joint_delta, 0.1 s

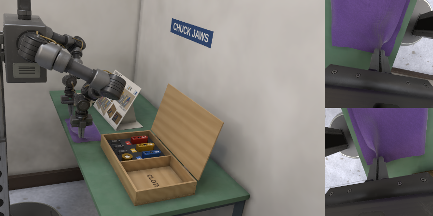R joints 68 19 -118 118 -58 -37 -89, 317 -111 37, 3 14 -99, 100 1 4, 2. L joints 71 32 -124 123 -48 -38 -100, 314 192 39, 4 -14 -99, -100 -2 -4, 2. Torso joints 922. Base. Camera -34 -1774 880, 42 84 -35, 91 -40 12

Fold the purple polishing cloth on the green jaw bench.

R486502499492508490486498 L486501498493512490486502 B500500500
